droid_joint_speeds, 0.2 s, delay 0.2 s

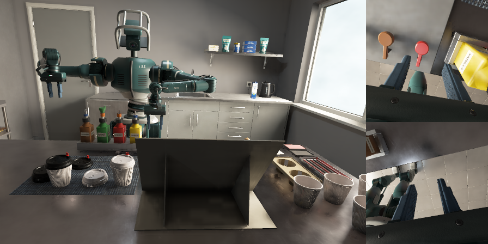R joints 115 95 -93 131 -77 108 38, 278 -379 262, 0 0 -100, 1 -100 0, 36. L joints 83 48 -93 126 82 -86 80, 352 157 121, 0 0 -100, 4 -100 0, 54. Torso joints 505. Base. Camera 1456 225 467, -96 7 -27, 6 100 5

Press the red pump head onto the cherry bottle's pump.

[0.00, 0.00, 0.00, 0.00, 0.00, 0.00, 0.01, 0.68, -0.02, 0.03, -0.01, 0.01, -0.02, 0.02, -0.02, 0.51, 0.000, 0.000, 0.000, 0.00]
